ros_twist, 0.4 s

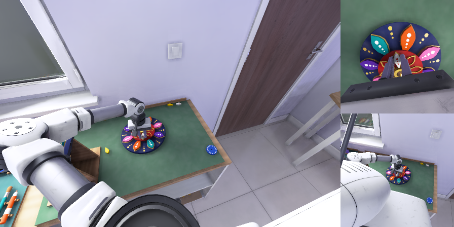R 720 -16 813, -1 0 -100, 14 99 0, 19. Base. Camera 247 -25 1438, 67 -22 -71, -31 -95 0

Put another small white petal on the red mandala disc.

twist: {linear: {x: 0.000, y: 0.000, z: 0.000}, angular: {x: 0.00, y: 0.00, z: 0.00}}
gripper: {position: 0.034}
cmd_vel: {linear: {x: 0.000, y: 0.000}, angular: {z: 0.000}}
